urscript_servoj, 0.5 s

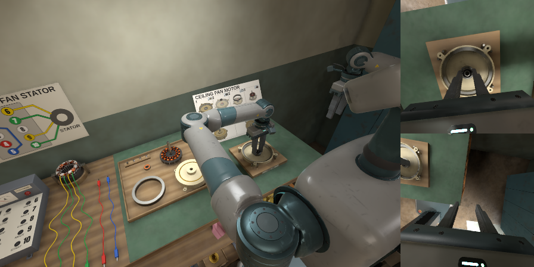R joints 99 85 -79 126 -77 106 -137, 398 -470 222, 0 0 -100, 0 -100 0, 52. L joints 87 -1 -96 92 -93 84 -87, 513 -138 44, 0 0 -100, 0 100 0, 31. Torso joints 655. Base. Camera -31 391 775, 72 -29 -63, -43 -90 -8
servoj([1.7350, 1.4856, -1.3835, 2.2039, -1.3488, 1.8424, -2.3923]) # right
rq_move(152) # right
servoj([1.5148, -0.0146, -1.6767, 1.6069, -1.6304, 1.4661, -1.5187]) # left
rq_move(194) # left
set_torso([0.655])
set_base([0.000, 0.000, 0.0000])

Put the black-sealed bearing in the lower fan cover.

servoj([1.7361, 1.4856, -1.3827, 2.2052, -1.3477, 1.8433, -2.3910]) # right
servoj([1.5161, -0.0128, -1.6757, 1.6097, -1.6294, 1.4670, -1.5172]) # left
rq_move(114) # left
